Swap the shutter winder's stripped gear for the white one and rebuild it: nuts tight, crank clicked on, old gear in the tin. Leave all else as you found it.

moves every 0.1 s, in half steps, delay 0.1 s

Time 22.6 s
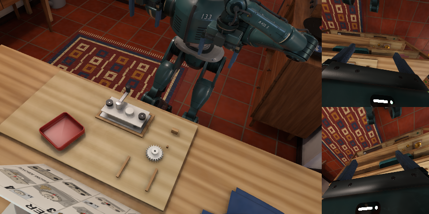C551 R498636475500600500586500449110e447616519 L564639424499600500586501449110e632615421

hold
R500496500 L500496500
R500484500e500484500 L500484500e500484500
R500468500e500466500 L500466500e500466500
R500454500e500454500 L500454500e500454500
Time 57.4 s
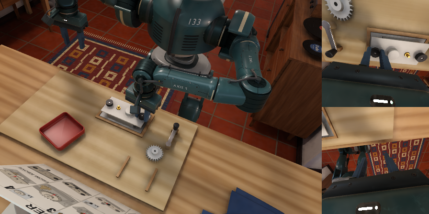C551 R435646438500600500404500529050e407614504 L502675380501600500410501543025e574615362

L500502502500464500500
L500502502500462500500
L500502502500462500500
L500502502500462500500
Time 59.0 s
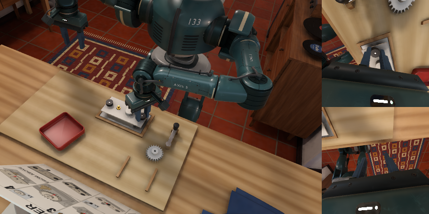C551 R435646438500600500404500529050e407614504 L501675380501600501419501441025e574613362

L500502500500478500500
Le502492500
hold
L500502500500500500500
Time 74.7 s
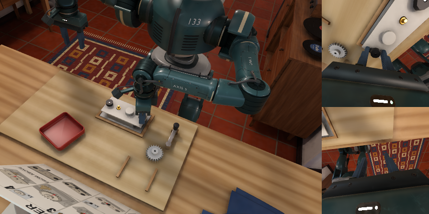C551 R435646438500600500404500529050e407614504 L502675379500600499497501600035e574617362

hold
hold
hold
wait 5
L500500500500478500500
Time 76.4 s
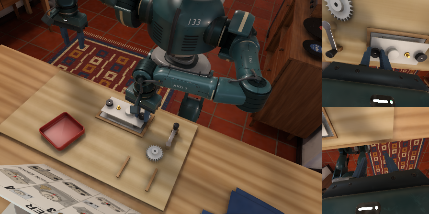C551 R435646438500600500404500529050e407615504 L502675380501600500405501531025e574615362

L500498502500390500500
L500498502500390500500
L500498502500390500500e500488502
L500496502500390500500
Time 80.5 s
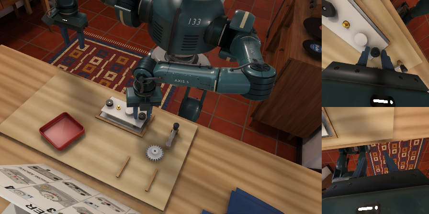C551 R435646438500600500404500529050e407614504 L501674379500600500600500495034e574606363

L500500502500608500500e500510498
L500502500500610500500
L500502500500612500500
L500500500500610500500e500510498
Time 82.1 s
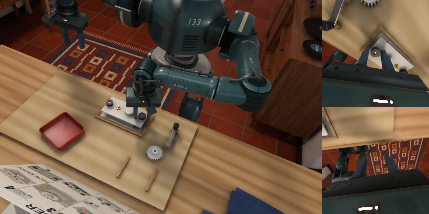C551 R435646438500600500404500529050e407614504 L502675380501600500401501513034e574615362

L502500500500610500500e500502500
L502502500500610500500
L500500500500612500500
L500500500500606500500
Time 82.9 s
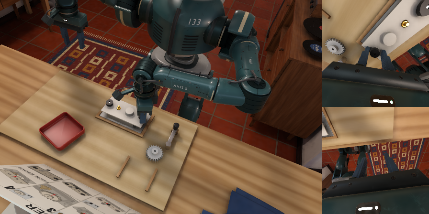C551 R435646438500600500404500529050e407615504 L501675380500600500495500600034e574617362

hold
L500500500500500500466
hold
hold
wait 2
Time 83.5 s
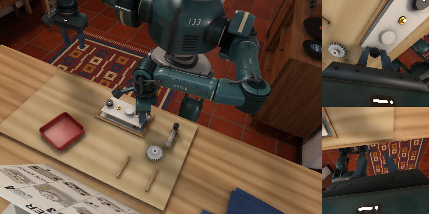C551 R435646438500600500404500529050e407615504 L502675380500600500497500600034e574617362

hold
hold
hold
hold
hold
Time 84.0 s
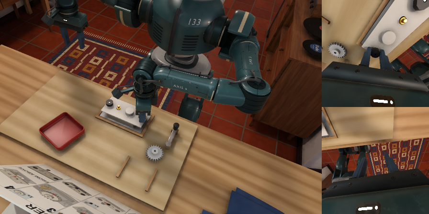C551 R435646438500600500404500529050e407615504 L502675379500600499497501600025e574617362

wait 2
L500500502500478500500
L500500502500452500500
L500500502500422500500
L500498500500402500500
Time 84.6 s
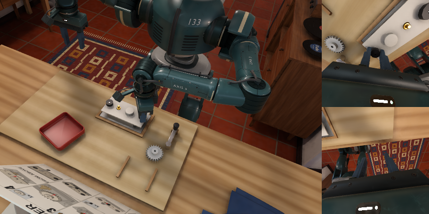C551 R435646438500600500404500529050e407615504 L502675380501600499465501594025e574617362

L500498500500392500500e502490500
L500498502500390500500
L500498502500388500500
L500498502500390500500e498490502
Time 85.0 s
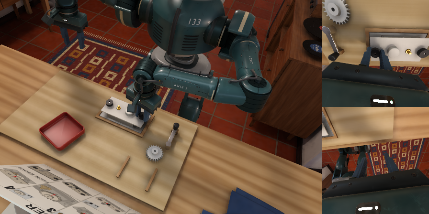C551 R435646438500600500404500529050e407614504 L502675380501600500409501541025e574616362

L500498500500388500500
L500498500500390500500
L500498500500390500500
L500498500500390500500e500486502
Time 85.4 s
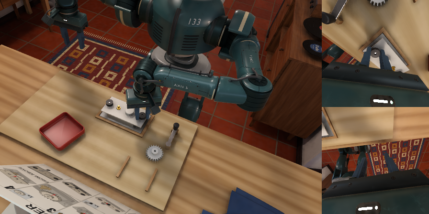C551 R435646438500600500404500529050e407614504 L501675380501600501404501471025e574614362

L500498500500390500500
L500498500500390500500
L500498500500390500500
L500496500500388500500e495486503
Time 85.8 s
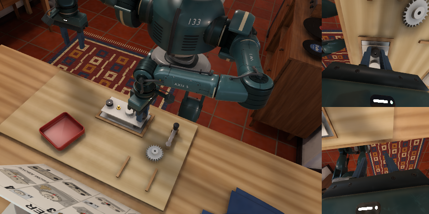C551 R435646438500600500404500529050e407614504 L501675380500600501464501407025e574612362

L500496500500390500500
L500496500500390500500
L500496500500390500500e497484503
L500496502500390500500
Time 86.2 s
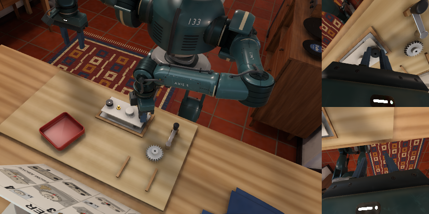C551 R435646438500600500404500529050e407614504 L501675380500600500542501409025e574610363

L500496500500388500500
L500496500500388500500
L500494500500390500500e497484503
L500494500500390500500
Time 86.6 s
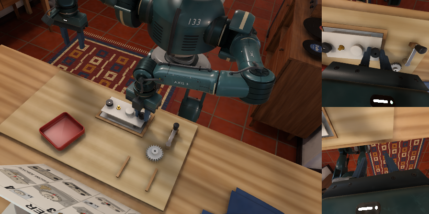C551 R435646438500600500404500529050e407614504 L501675380499600500595501468025e574608363

L500494500500390500500e497480505
L500494500500390500500
L500494500500390500500
L500494500500392500500e499484504
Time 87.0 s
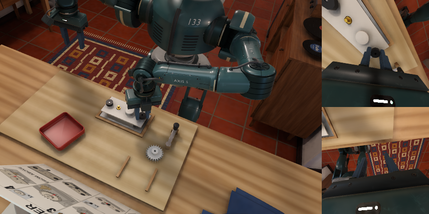C551 R435646438500600500404500529050e407615504 L501674379500600499589500546025e573604364

L500494500500412502500
L500494502500436500500
L500494502502464500500
hold
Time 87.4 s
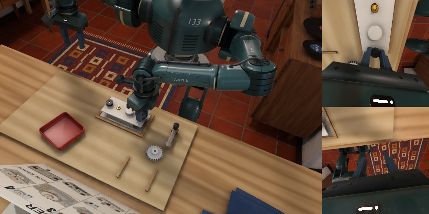C551 R435646438500600500404500529050e407614504 L502674379500600499557501582025e573603365

hold
L500496500500500502514
L500496500500500502509
hold
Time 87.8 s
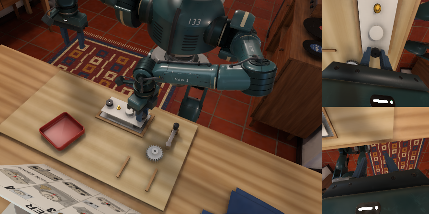C551 R435646438500600500404500529050e407614504 L501674379499600499556502583035e573602365

hold
hold
hold
hold
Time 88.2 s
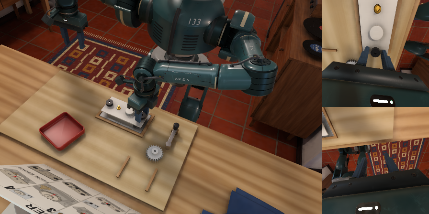C551 R435646438500600500404500529050e407614504 L501674379499600499556501583034e573602365

hold
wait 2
L500500500500504498500
L500500500500522498500
L500500502500546500500e500502500
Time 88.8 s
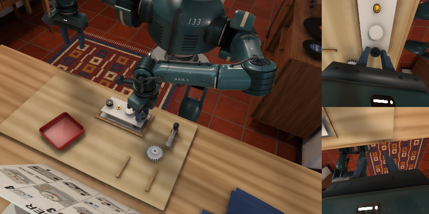C551 R435646438500600500404500529050e407614504 L501674379500600499561500579034e573603365

L500500500500576502500
L500500500500598500500
L500500500500608500500e501514496
L500500500500610500500
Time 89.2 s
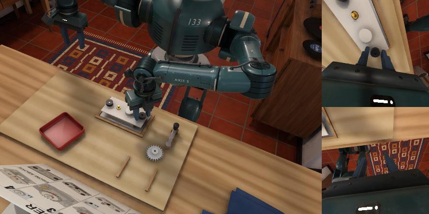C551 R435646438500600500404500529050e407615504 L501674380499600500597501526034e574605364

L500500500500610500500
L500500500500610500500e498512498
L500500500500612500500
L500502500500610500500
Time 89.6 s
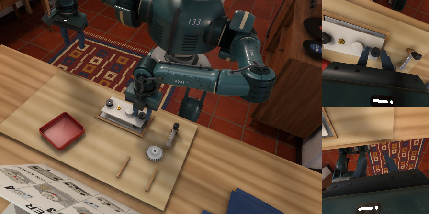C551 R435646438500600500404500529050e407614504 L501674380499600500585501448034e574608363

L500502500500612500500e500510498
L500500498500610498500
L500500500500610500500
L500500500500612500500e500512498
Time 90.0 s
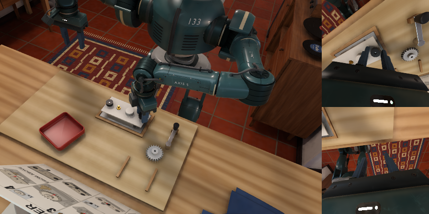C551 R435646438500600500404500529050e407614504 L501674380500600501531501405034e574610363

L500500500498610500500
L500500500498608500500e498506500
L500502500500612500500
L500500500500610500500
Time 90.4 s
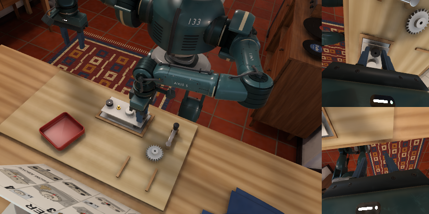C551 R435646438500600500404500529050e407614504 L501674380500600500453500412034e574612362

L500500500500610500500e498506500
L500500500500610500500
L500502500500610500500
L500502498500612500500e498508500
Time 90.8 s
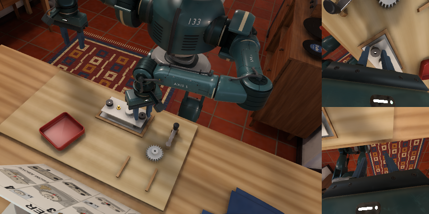C551 R435646438500600500404500529050e407614504 L502674380501600500401501483034e574615362

L500500500500610500500
L500500500500610500500
L500500500500610500500e500504500
L500500498500610500500
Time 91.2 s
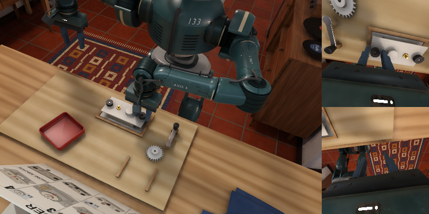C551 R435646438500600500404500529050e407614504 L502674380501600500420501560034e574616362

L500500500500610500500
L500502500500606500500e500502500
L500500500500588500500
L498500502500564500500
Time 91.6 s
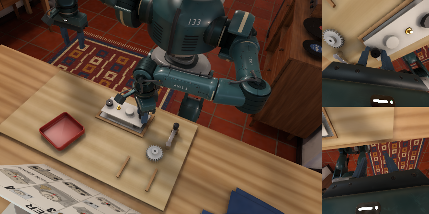C551 R435646438500600500404500529050e407615504 L502674379500600499481501598034e574617362

L498500502500536500500
hold
hold
L500500500500498500466
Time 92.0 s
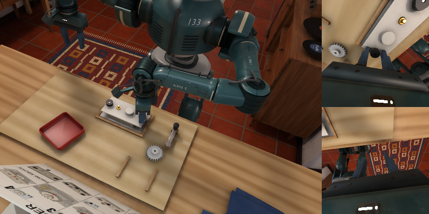C551 R435646438500600500404500529050e407615504 L501674380500600499497501600034e574617362

hold
hold
hold
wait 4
L502500500500478500500
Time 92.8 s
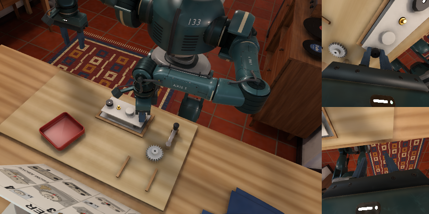C551 R435646438500600500404500529050e407615504 L501674380500600499497501600025e574617362

L502500500500452500500
L502500500500424500500
L502500500500402500500e502490500
L500498500500390500500
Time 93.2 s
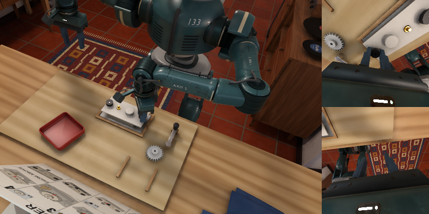C551 R435646438500600500404500529050e407615504 L501674380501600499457501590025e574616362

L500498502500390500500
L500498502500390500500
L500498502500390500500e502490500
L500498502500390500500
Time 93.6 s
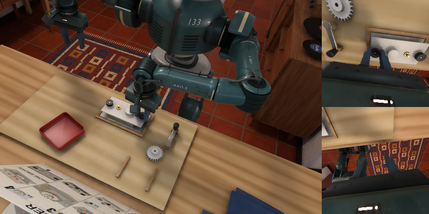C551 R435646438500600500404500529050e407614504 L502674380501600500405501531025e574615362

L500498502500388500500
L500498502500390502500e500488502
L498496502500390500500
L498496502500390500500
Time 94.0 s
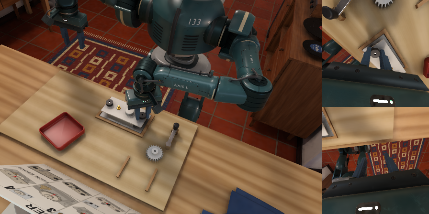C551 R435646438500600500404500529050e407615504 L502674380501600501412501453025e574613362

L498496502500388500500
L500496502500390500500e500486502
L498496502498390500500
L498496500498390500500
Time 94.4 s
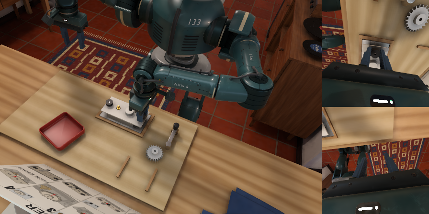C551 R435646438500600500404500529050e407614504 L501674380500600501473501404025e574611363

L498496500500390500500e500486502
L498496500500390500500
L498496498498390500500
L500498500498390500500e502486502
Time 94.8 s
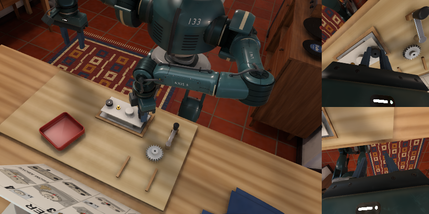C551 R435646438500600500404500529050e407614504 L501674380500600501551501414025e574609363

L500500500500390500500
L500500500500388500500
L500498498500390500500e499484504
L500500500500390502500
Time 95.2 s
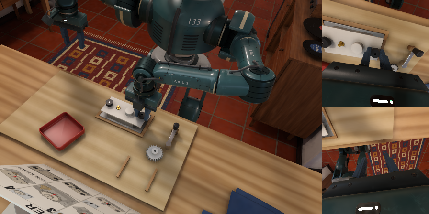C551 R435646438500600500404500529050e407614504 L501674380500600500597500478025e574606364

L500500500500390500500
L500498498500390500500e499484504
L500498498500394500500
L500500498498412500500
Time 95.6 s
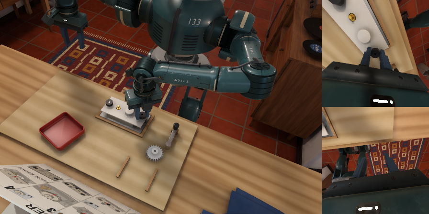C551 R435646438500600500404500529050e407614504 L501674379499600500584501555025e573603364

L500500498498436500500
L502500498500466500500
L502500498500488500500
hold
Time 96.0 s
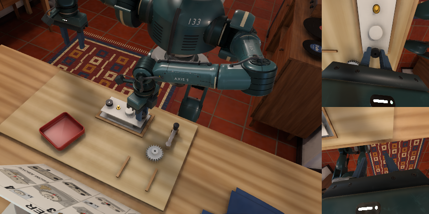C551 R435646438500600500404500529050e407614504 L501673379499600500556501583025e573603365

hold
L502498498
L502494498
L502490500
L502486500
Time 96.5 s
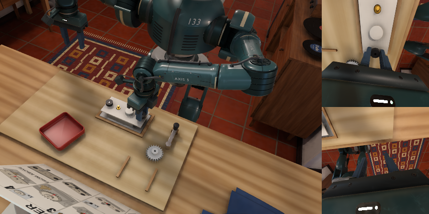C551 R435646438500600500404500529050e407614504 L501673379499600499556501583025e573602365

L502484500
L500484500
L498488500
L498490500
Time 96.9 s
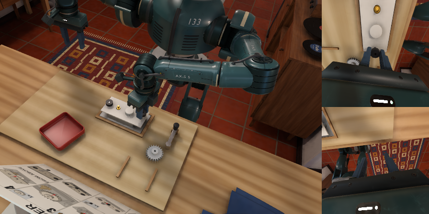C551 R435646438500600500404500529050e407614504 L501670379499600499556501583025e574601365

hold
hold
hold
L511500496e510494500
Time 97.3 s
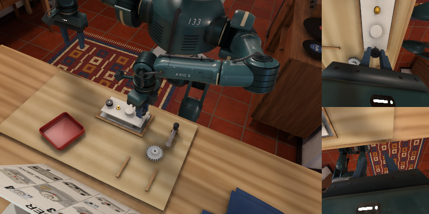C551 R435646438500600500404500529050e407614504 L501669379500600499556501583025e574600365

L522502492e523494499
L536502483e538498496
L545502479e548500494
L550500476
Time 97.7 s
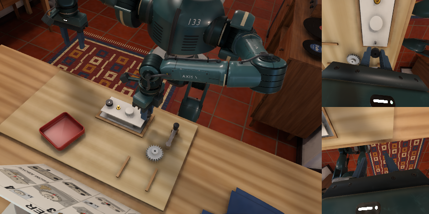C551 R435646438500600500404500529050e407614504 L508669376499600499556501583025e581600364

L548504478
L541520482
L531536488
L518548492
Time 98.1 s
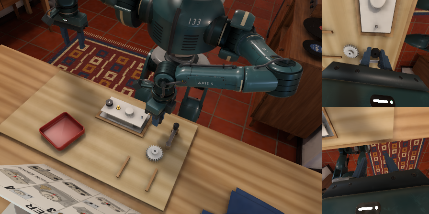C551 R435646438500600500404500529050e407614504 L517673373499600499556501583025e590602364

L507550497
L502544500
L502532502
L502516502
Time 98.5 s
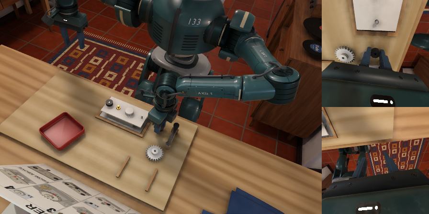C551 R435646438500600500404500529050e407614504 L518682372500600499556501583025e590607362

hold
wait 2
L498502500
hold
L500504500
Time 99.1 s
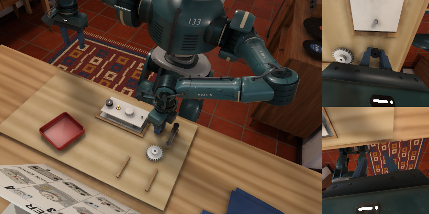C551 R435646438500600500404500529050e407614504 L518683373500600499556501583025e589607362

L500504498
L500504498
L500504498
hold
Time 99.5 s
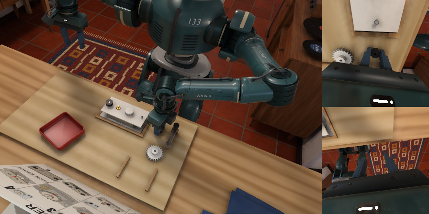C551 R435646438500600500404500529050e407614504 L518684372499600499556501583025e589608362

hold
L500502500500500500514
L500502500500500500511
hold
hold
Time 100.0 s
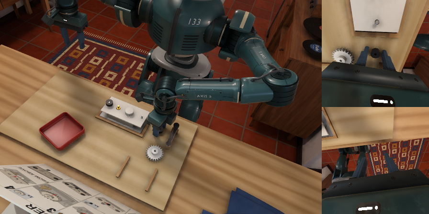C551 R435646438500600500404500529050e407614504 L518684372499600499556501583036e589608362

hold
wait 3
R508502490500508500500 L500484500500504500500
R517506479500514500497 L500464500500508500500e505476505
R529508467500522500500e497466465 L502444498500516500500
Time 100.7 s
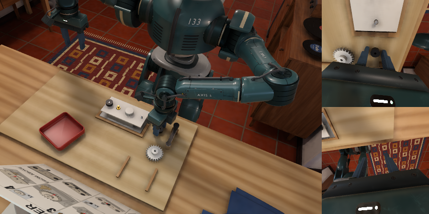C551 R436647436500600500406500534048e407613502 L518680372499600499559501581036e590606363

R535510459500528500500e498458454 L505438497500526500500
R539512451500530500500e500454445 L509446496500534500500
R540514449500532500497e503456439 L512462492500536500503
R539514451498532500500 L513474495500538498500
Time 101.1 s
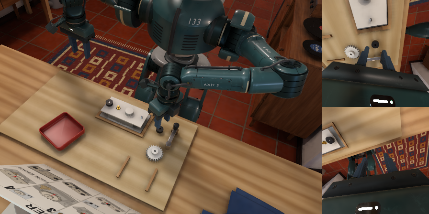C551 R444649426500600501415500553044e407603490 L520670371499600499575501566039e593601364

R539514451498530500500 L513478495500540498500
R540512449500530500500 L513480495500540500500
R542512450500530500497 L515484495500538500500
R542510450498532500500 L515486495500538500500
